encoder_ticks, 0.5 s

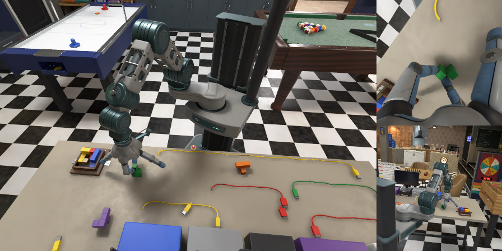R joints 70 -76 34 99 0 48 -22, 526 -109 39, 0 0 -100, 88 48 0, 19, tips 0 -19 157, 124 0 138, 0 19 158, -124 0 138. Torso joints 558. Base. Camera 748 293 695, -59 -37 -72, -54 84 1
2841,1181,2432,3172,2047,2589,1796,19,0,-19,157,124,0,138,0,19,158,-124,0,138,558,0,0,2048

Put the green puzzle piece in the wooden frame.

2838,1189,2413,3166,2047,2614,1791,1,0,-13,156,118,0,144,0,11,155,-117,0,144,558,0,0,2048
